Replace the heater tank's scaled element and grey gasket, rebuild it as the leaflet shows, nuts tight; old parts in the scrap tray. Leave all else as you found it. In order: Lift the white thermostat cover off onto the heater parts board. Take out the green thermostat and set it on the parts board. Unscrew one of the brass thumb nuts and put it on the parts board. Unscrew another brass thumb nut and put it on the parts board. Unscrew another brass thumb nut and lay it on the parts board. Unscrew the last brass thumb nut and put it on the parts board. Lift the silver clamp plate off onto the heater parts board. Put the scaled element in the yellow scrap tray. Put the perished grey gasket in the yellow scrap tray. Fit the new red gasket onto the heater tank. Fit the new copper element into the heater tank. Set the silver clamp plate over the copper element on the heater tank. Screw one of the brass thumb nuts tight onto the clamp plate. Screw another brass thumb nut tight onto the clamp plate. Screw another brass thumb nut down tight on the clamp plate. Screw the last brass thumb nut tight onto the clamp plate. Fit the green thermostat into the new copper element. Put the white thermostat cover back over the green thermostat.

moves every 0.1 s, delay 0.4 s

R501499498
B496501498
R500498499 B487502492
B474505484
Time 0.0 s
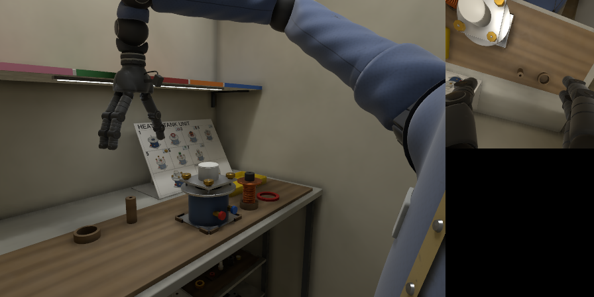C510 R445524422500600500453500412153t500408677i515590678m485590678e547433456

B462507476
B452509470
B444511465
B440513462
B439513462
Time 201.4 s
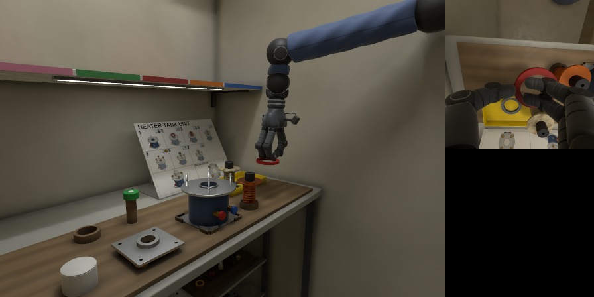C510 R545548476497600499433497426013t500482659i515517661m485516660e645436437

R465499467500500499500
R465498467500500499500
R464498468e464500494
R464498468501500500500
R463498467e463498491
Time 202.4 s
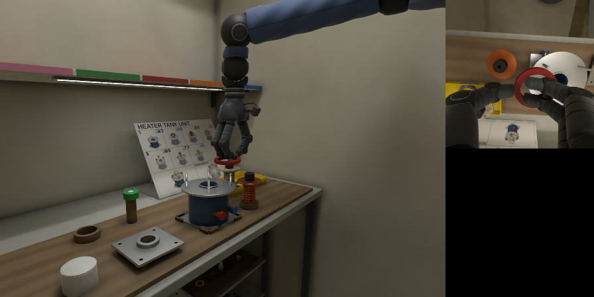C510 R508543445500600501432501426013t500482659i515517661m485516660e611427431

R501517499i500488494
R501510499
R500504498m500490494
hold
hold
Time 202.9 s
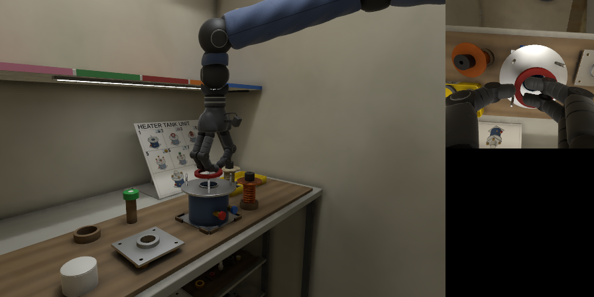C510 R497550435502600502432502426013t500482659i515517661m485516660e598428427

hold
hold
hold
R500498499
R500499499
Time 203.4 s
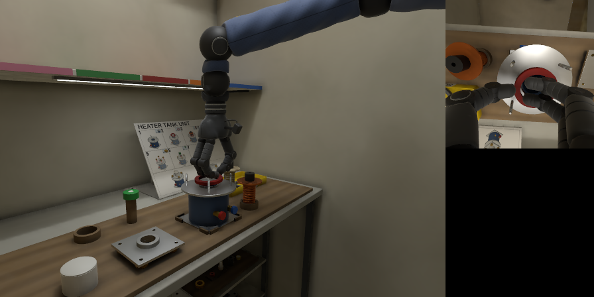C510 R497554435501600502432502426013t500482659i515517661m485516660e598430427

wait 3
R499499497502500499500
R498500495504500498500
R498502495503499498500
R499504497
R500504499
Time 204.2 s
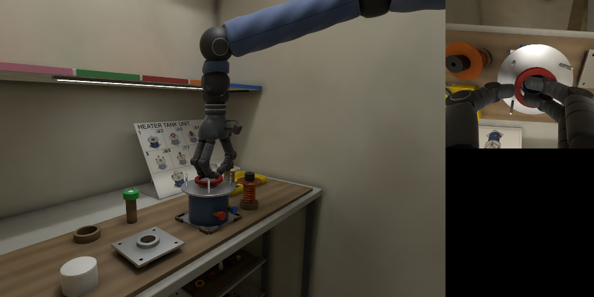C510 R497554436501600502432502426013t500482659i515517661m485516660e598430428

R501502499
R501500500
R502499500
R502499500
R501500500499500501500
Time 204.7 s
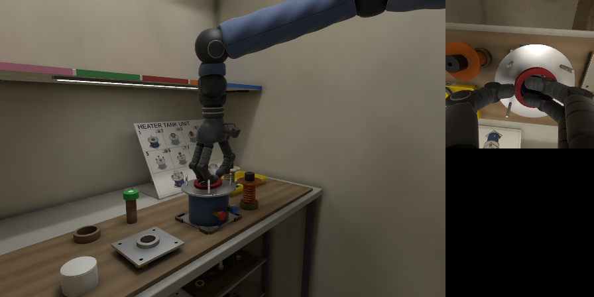C510 R496556435503600505433506426013t500482659i515517661m485516660e594431426

R501501500497500503500e507505504
R501501500496500504500
R501500500496500504500
R500500499496500504500i500488493m500489495
Rt500514492i500486492m500488494
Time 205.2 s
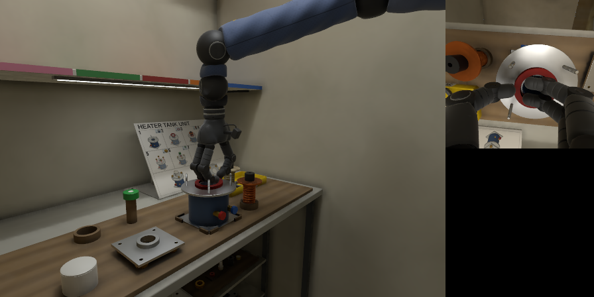C510 R497557435503600504433505426013t500481659i515517661m485516660e596431427

R500499498i500487492
Rt500512493i500489493m500490494
hold
hold
hold
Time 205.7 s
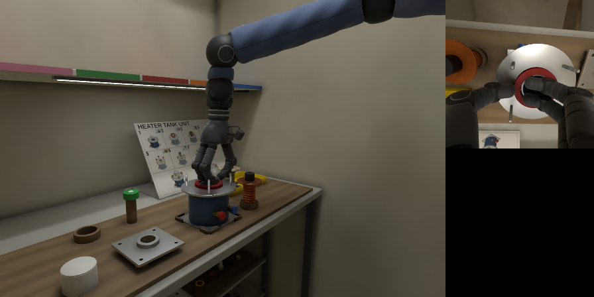C510 R497558435496600498433496426013t500481659i515517661m485516660e601433430

hold
R500499498
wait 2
Rt500506497i500494497m500495497
Rt500501500i500499500m500499500
Rt500498500i500502500m500502500
Rt500497500i500503500m500503500
Rt500495500i500505500m500505500
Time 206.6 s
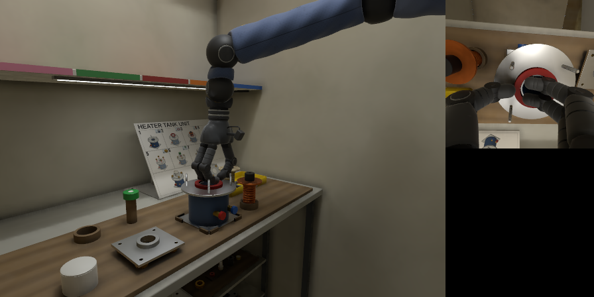C510 R497558435496600498433496426013t500481659i515517660m485516660e601433430

Rt500492500i500508500m500509500
Rt500487500i500515500m500514500
Ri500516499
Ri500509500
Ri500502500
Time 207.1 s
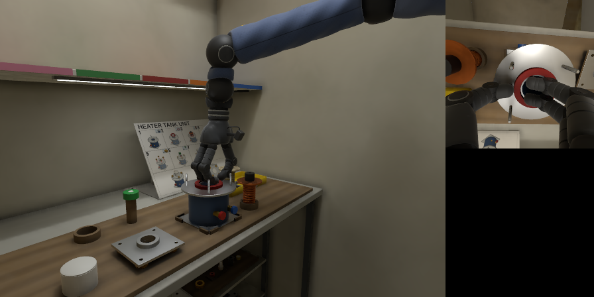C510 R497558435496600498433496426020t500478659i515520660m485519660e601434430

Ri500498500
hold
R501495499
R501490498
R504481500
R510472505
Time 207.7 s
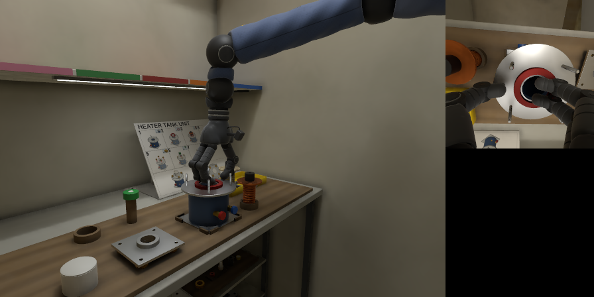C510 R497558435496600498433496426045t500466659i515534660m485532660e601434430

R521472513e520487503
R534481521499500500500e530491506
R541491526e536497508
R542497526e536502508
R537502523e529506507
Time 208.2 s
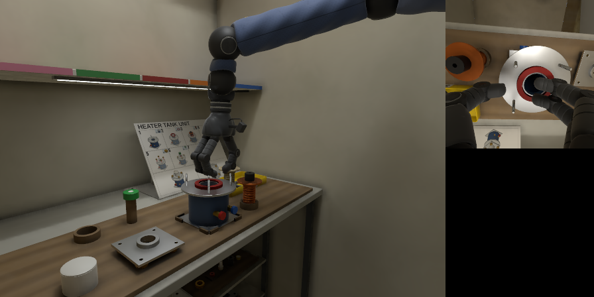C510 R499551436496600498433496426045t500466659i515533660m485532660e605430430

R528508517e519507505
R518512510
R507511503
R502508499
hold
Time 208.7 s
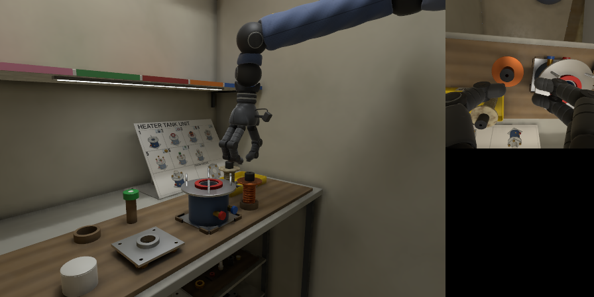C510 R519547449495600497433495426045t500466659i515533660m485532660e624427434

hold
hold
R500498499
hold
R499498499
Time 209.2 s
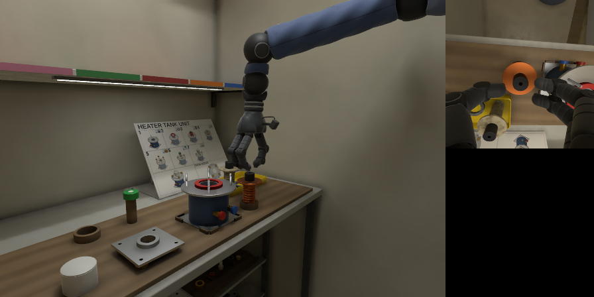C510 R523552452496600497433495426045t500466659i515533660m485532660e628430435

hold
hold
hold
R501505498499501500500
R501513497
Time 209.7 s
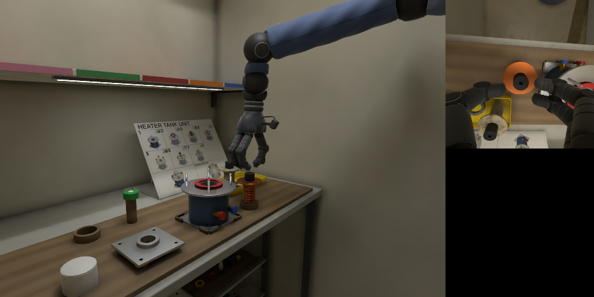C510 R523552453496600497433495426045t500466659i515533660m485532660e627430435

R501516497
R500514498
R500509499
R500505499
R500502498
hold
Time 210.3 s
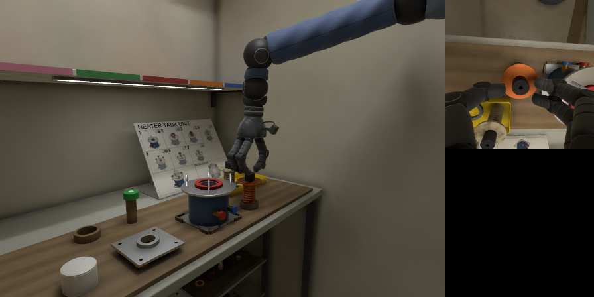C510 R524557452496600496432494426045t500466659i515533660m485532660e627433435

hold
hold
Rt500507500i500495500m500495500
hold
Ri500495500m500495500
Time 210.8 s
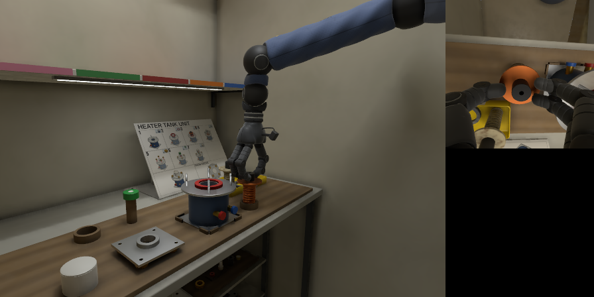C510 R523560452496600496433494426045t500466659i515533660m485532660e626435436

Rt500503500i500495500m500495500
Rt500502500i500495500m500495500
Rt500502500i500495500m500495500
Rt500503500i500495500m500495500
Rt500503500i500495500m500495500
Rt500504500i500495500m500499500
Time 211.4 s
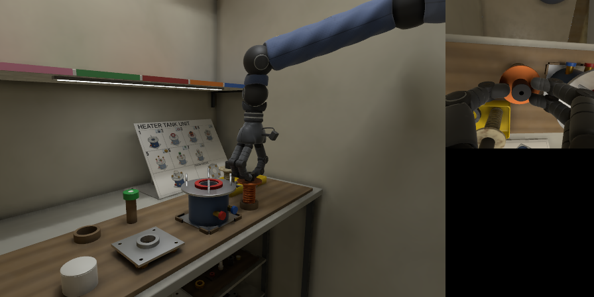C510 R523560452496600496433494426031t500473659i515526660m485526660e626435436

Rt500501499i500498499m500498499
Rt500506496i500495497m500494497
Rt500511493i500491495m500489495
Rt500513493i500489495m500488495
Rt500514493i500488495m500488495
R501495499
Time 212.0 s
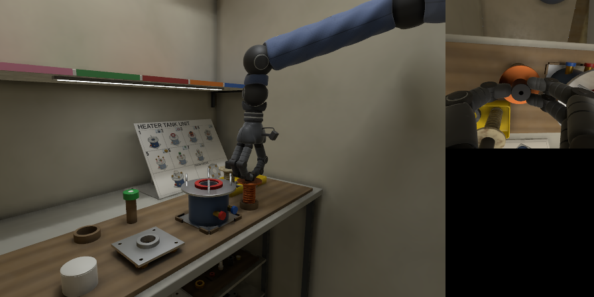C510 R523560452496600496432494426024t500475659i515521660m485521660e626435436

R501490499
R500483499m500488494
R499478498e499490498
R499468498e500485497
R499456498e501482496
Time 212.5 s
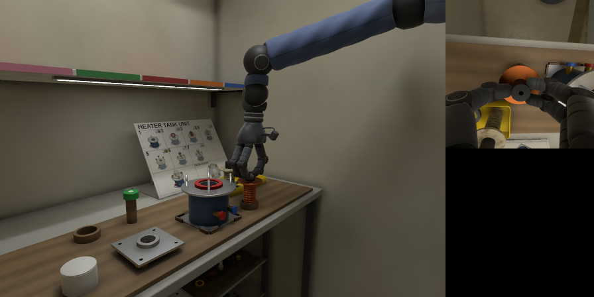C510 R524560452496600496432494426021t500477658i515520660m485520660e627435436

R498450496e501480495
R495448494e497476493
R490450491e491477492
R483454487e484480492
R473466480e474486492
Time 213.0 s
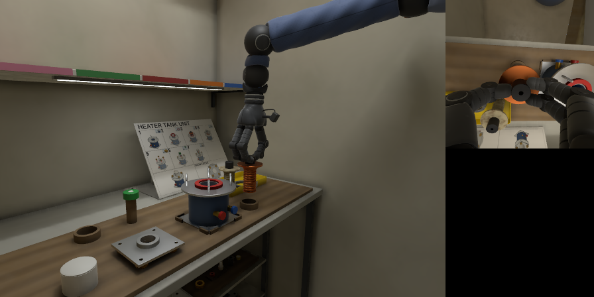C510 R523544452495600496432494426021t500477658i515520660m485520660e629428434

R464483474e465494492
R459495470e459499491
R458498470e459502491
R462501471e463505492
R469507476e469507493
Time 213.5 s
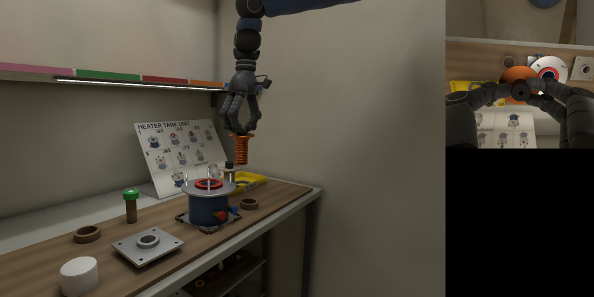C510 R514523445496600496433494426021t500477658i515520660m485520660e624415430

R479513483e477510496
R489517490e486513500
R496514496e494512502
R500508498e497509502
R501502498e499505501
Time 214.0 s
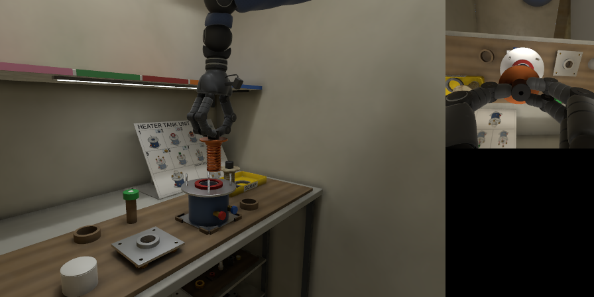C510 R494526432496600496432495427021t500477658i515520660m485520660e604416425

R500498498
hold
hold
hold
hold
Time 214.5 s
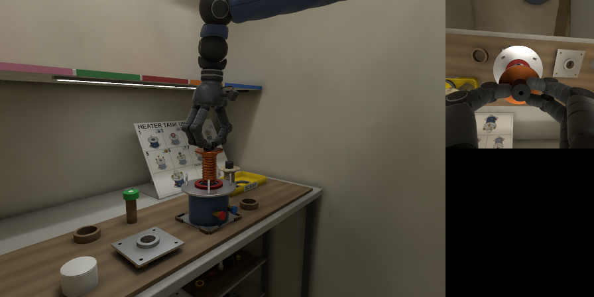C510 R492532430496600496432494426021t500477658i515520660m485520660e601419426

hold
R501497498
hold
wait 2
R500501498500500501500
R500507498499499502500
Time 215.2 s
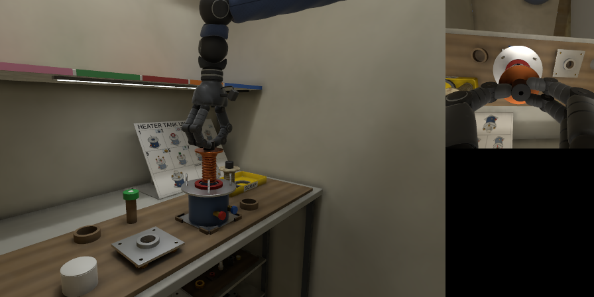C510 R492532430496600496432494426021t500477658i515520660m485520660e601419426

R500516499t500513494i500487494m500487494
R500524499
R500529498
R500528498e494518503
R501522499e495514502
R500515498e495512501
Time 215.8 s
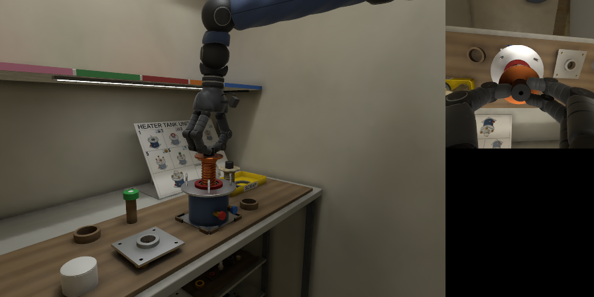C510 R492538430494600495433493426021t500477658i515520660m485520660e602422427

R500509498e496510501
R500504498e498507501
R500502499e497505500
R500502499
R500501499
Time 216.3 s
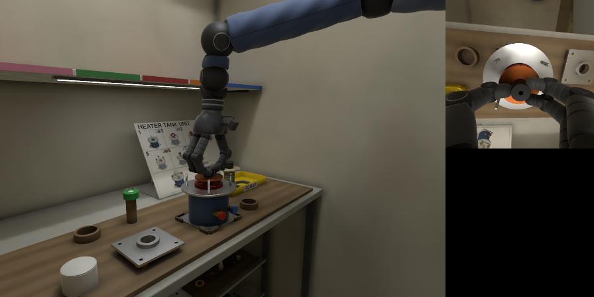C510 R492552430495600495433493426021t500477659i515520660m485520660e600430428

R500501499
hold
hold
R501500498t500510496i500490495m500490495
Rt500503499i500497499m500497499
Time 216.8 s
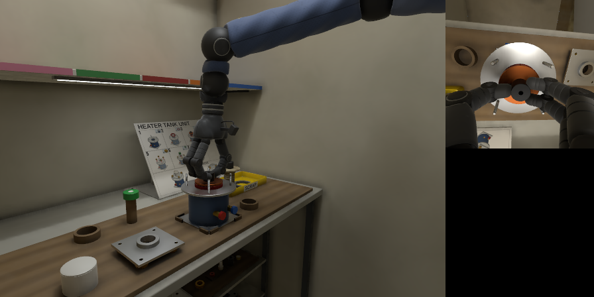C510 R492554430494600495433492426021t500477659i515520660m485520660e599432428

Rt500499500i500501500m500501500
Rt500498500i500502500m500502500
Rt500497500i500503500m500503500
Rt500496500i500504500m500504500
R500498499t500488500i500513499m500514499
Rt500487507i500519511m500520511
Rt500479517i500519516m500520515
Rt500475516i500524515m500524515
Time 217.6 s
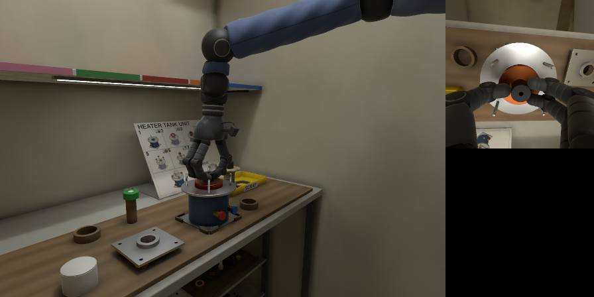C510 R492555430494600495433492426027t500474659i515523660m485523661e599433429

Rt500463513i500528509m500527508
Rt500449506i500530503m500528503
Rt500446501i500520501
Rt500459497m500510500
Rt500497499
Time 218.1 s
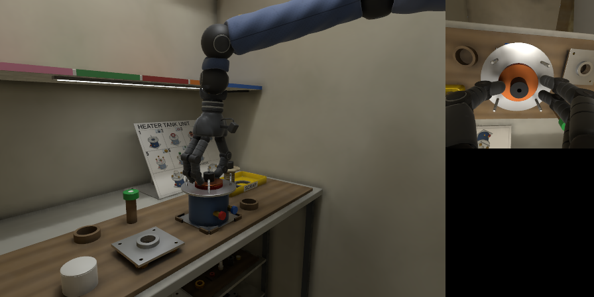C510 R491552430494600496433493426067t500461670i515550676m485551676e599431428

Rt500512502
R500494496t500514503
R500490497t500509502
R500485498t500507502
R500478499
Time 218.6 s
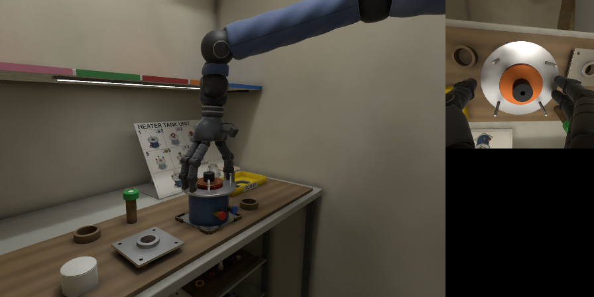C510 R492555431495600495433493426140t500412674i515574678m485574678e599433428

R499472497t500501500
R493472488
R485476478501500499500e482487490
R479485470501500498500e473490487
R476493465501500498500
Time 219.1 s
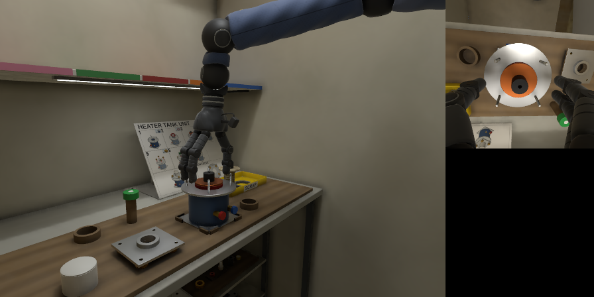C510 R492547430494600495433492426127t500425677i515574678m485574678e600430428

R475499464501500499500
R475500464501500499500
R476499464e468502485
R476498464501500499500e469499483
R475499464
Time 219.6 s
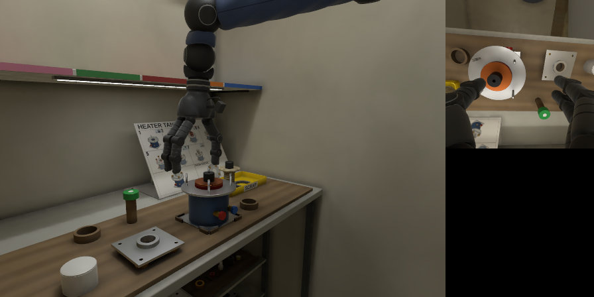C510 R482539417496600497433495426128t500424677i515574678m485574678e592424423

R475502465501500500500
R478511469501500500500
R481521473501500499500
R487531479e474521488
R491537485501500500500e480524492
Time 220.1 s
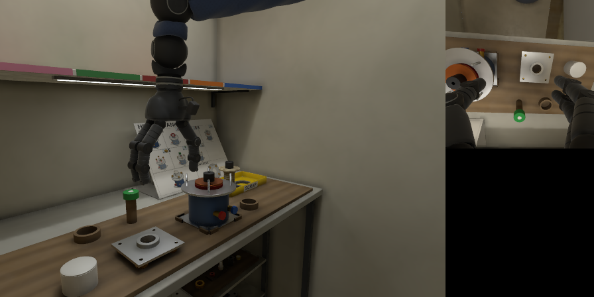C510 R468540398497600498433497426128t500424677i515574678m485574678e575424415

R495536491501500500500e487524496
R497533494e489523497
R499527497501500500500
R500523498
R500517498
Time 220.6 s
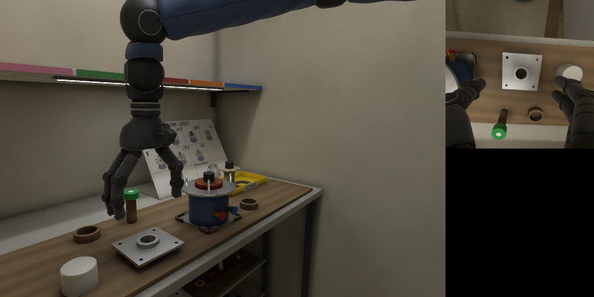C510 R460555387499600500433499426128t500424677i515574678m485574678e562432408

R500511499
R500504499
hold
hold
R500506500
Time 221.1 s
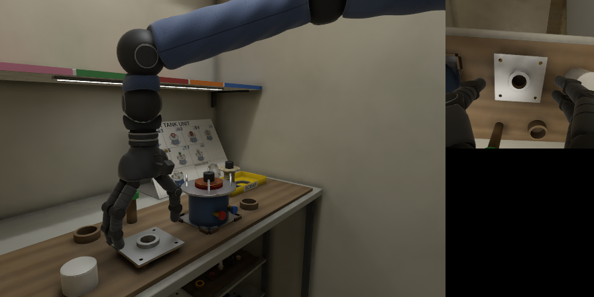C510 R459568387500600500433500426128t500424677i515574678m485574678e558441407

R500513501500501500500
R500516500
R500513499
R500509499
R500506499
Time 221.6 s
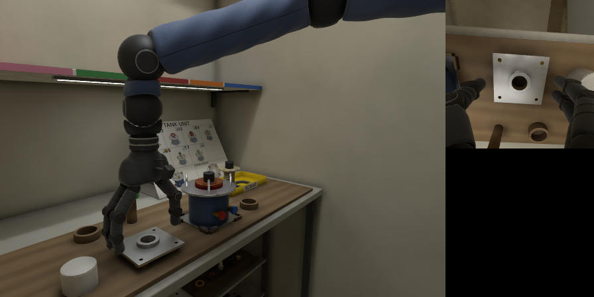C510 R459571387500600501433500426128t500424677i515574678m485574678e557443407

hold
hold
hold
Rt500504500i500496500m500495500
hold
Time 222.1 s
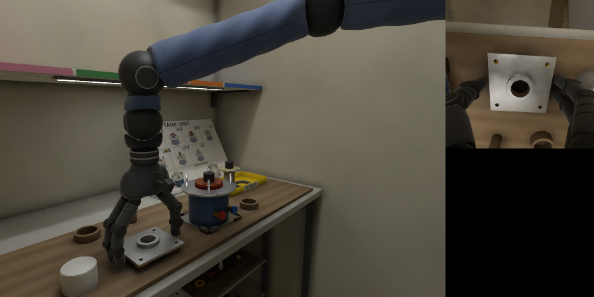C510 R459578388500600500432500427128t500424677i515574678m485574678e557448407

Rt500504500i500496500m500495500
Rt500503500i500496500m500495500
Ri500496500m500494500
Rt500502500i500496500
Rt500503500i500496500m500500501
Rt500503500i500501500
R501499499t500504500i500501500
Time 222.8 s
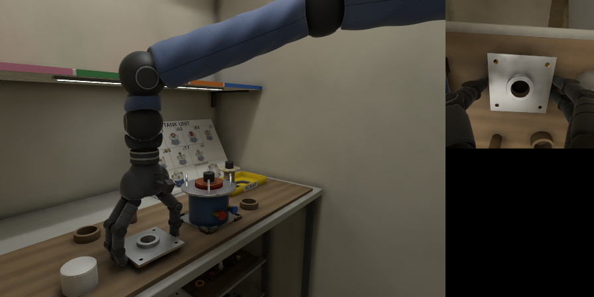C510 R459578388500600500432500427119t500429677i515570678m485569678e557448407

Ri500496500m500495500
Rt500511501i500487501m500488500
Rt500520501i500480501m500481501
Rt500522501i500480501m500481501
Rt500523500i500480500m500480500
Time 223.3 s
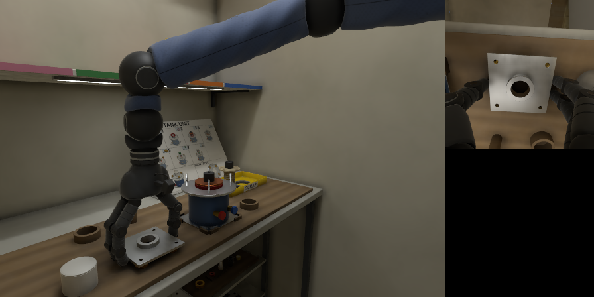C510 R459578388500600500432500427114t500432677i515569678m485569678e557448407

R501496499
R501490499e500494499
R500479499
R500464499
R501451500
R503445501e507470500
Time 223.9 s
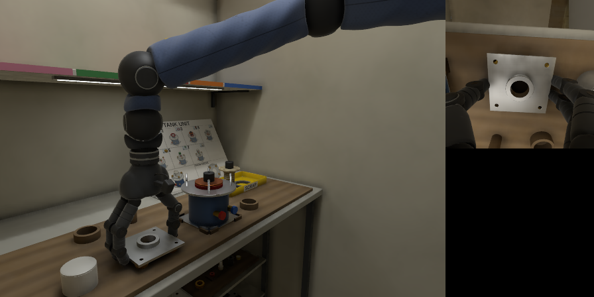C510 R459578387500600501432500427110t500433677i515565678m485565678e556448407

R506444506e509468500
R510447513e514471503
R517458523e521479509
R525473533e526486514
R531488541e530494518
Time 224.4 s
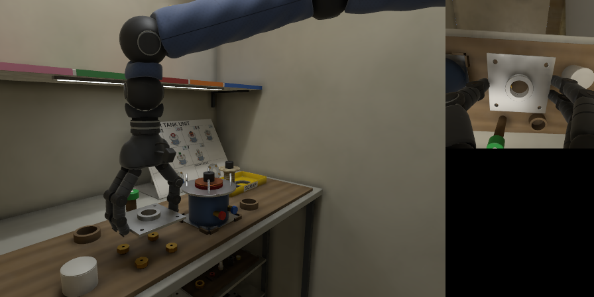C510 R460559388499600501432500427110t500433677i515565678m485565678e561435408

R533495542e532499519
R532496542e530500517
R532496542e531500516
R530497538501499500500e528501514
R528498534e523502511
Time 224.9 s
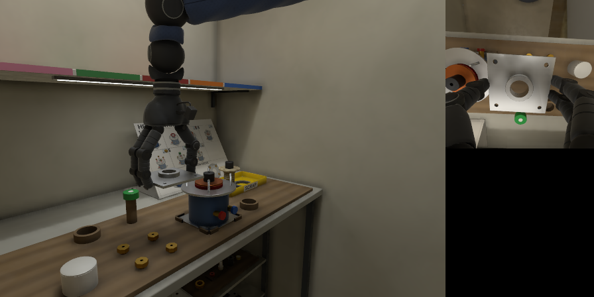C510 R471542403499600500432500427110t500433677i515565678m485565678e575424415

R521501526e515504508
R513506517e507506505
R507507507
R503504502
hold
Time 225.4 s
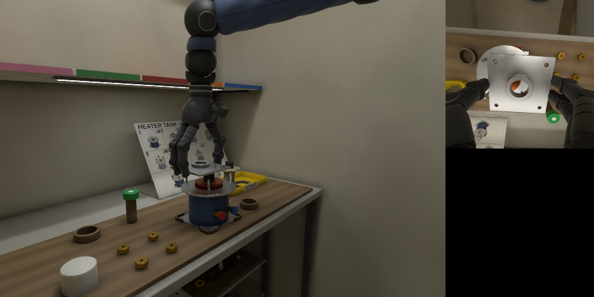C510 R488542425499600501433500426110t500433677i515565678m485565678e592424424

R500497498
hold
hold
hold
hold
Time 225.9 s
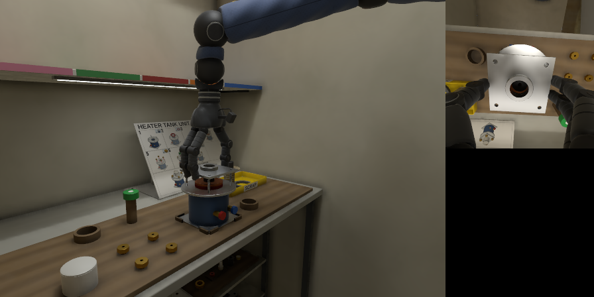C510 R492546430499600501433500426110t500433677i515565678m485565678e595425425

R499497498
hold
R500496498
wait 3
R500498498500500499500
R500499498
R500500498
R500501499
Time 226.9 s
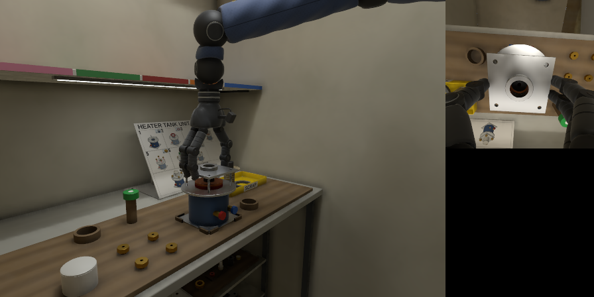C510 R492546430499600501433500426110t500433677i515565678m485565678e595425425

R500502499
R500497499
R500496499
hold
hold
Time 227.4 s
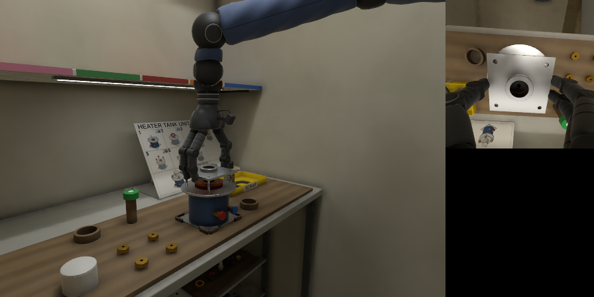C510 R491547430500600501433501426110t500433677i515565678m485565678e594426425

hold
hold
R501493498
R501491498
hold
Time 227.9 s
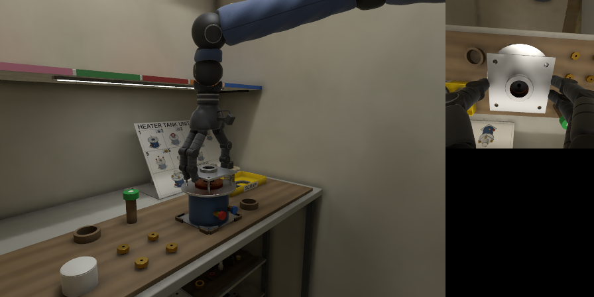C510 R491547430500600501433501426110t500433677i515565678m485565678e594426425

hold
hold
hold
hold
R500497499500499500500
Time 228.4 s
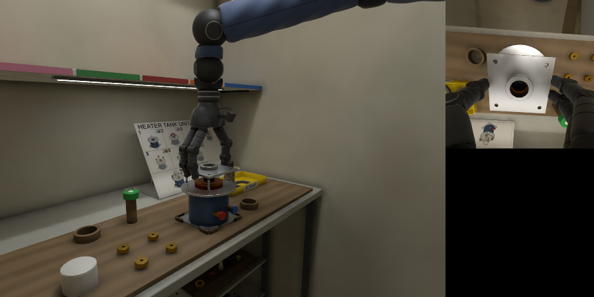C510 R492546430500600501433501426110t500433677i515565678m485565678e595425425

R500498499
R500500499
R500502498
R500503498501500500500
R500502498
R500502499
R500502499
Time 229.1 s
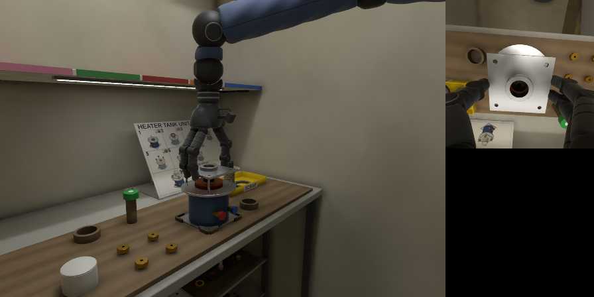C510 R492546430500600500433501425110t500433677i515565678m485565678e594426425

R500502498
R500502498
R500502498
R500502499
R500502499
